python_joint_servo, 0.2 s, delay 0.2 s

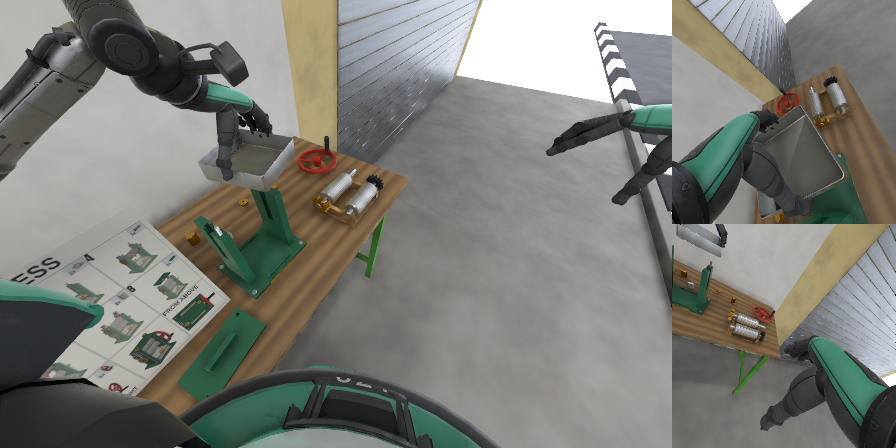R joints 22 75 0 103 108 -70 -28, 463 -340 341, 11 21 -97, 71 67 23, 96, tips 15 -12 123, 21 106 124, 4 106 125, -13 107 122, -28 104 102. L joints 52 67 -28 130 66 -91 42, 427 237 338, 0 2 -100, -99 12 0, 96, tips 15 20 118, 21 -116 117, 4 -116 120, -12 -116 116, -28 -109 99. Torso joints 341. Base. Head 10 48. Camera 95 14 573, 63 12 -77, 17 -98 -1
right.servo_j([0.383, 1.311, 0.008, 1.795, 1.876, -1.229, -0.496])
right.gripper.move(0.096)
right.move_thumb(0.015, -0.012, 0.123)
right.move_index(0.021, 0.106, 0.124)
right.move_middle(0.004, 0.106, 0.125)
right.move_ring(-0.013, 0.107, 0.122)
right.move_little(-0.028, 0.104, 0.102)
left.servo_j([0.907, 1.169, -0.497, 2.269, 1.148, -1.594, 0.726])
left.gripper.move(0.096)
left.move_thumb(0.015, 0.020, 0.118)
left.move_index(0.021, -0.116, 0.117)
left.move_middle(0.004, -0.116, 0.120)
left.move_ring(-0.012, -0.116, 0.116)
left.move_little(-0.028, -0.109, 0.099)
torso.move(0.341)
base.move(0.000, 0.000, 0.000)
head.move(0.174, 0.839)

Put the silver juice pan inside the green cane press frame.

right.servo_j([0.378, 1.312, 0.013, 1.798, 1.877, -1.227, -0.495])
left.servo_j([1.002, 0.988, -0.597, 2.296, 1.074, -1.704, 0.802])
left.move_thumb(0.014, -0.005, 0.124)
left.move_index(0.020, -0.106, 0.121)
left.move_middle(0.005, -0.106, 0.122)
left.move_ring(-0.011, -0.110, 0.118)
